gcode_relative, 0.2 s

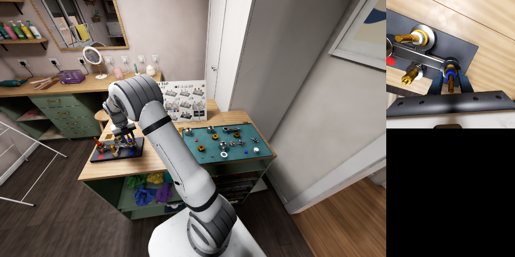R 631 159 90, -1 -1 -100, 7 -100 1, 34. Base. Head -31 43. Camera -5 107 657, 63 -38 -68, -51 -86 0

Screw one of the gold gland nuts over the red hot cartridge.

G91 G1 X-0.9 Y-2.1 Z33.6 A0.0 B0.0 C0.3 S33.6
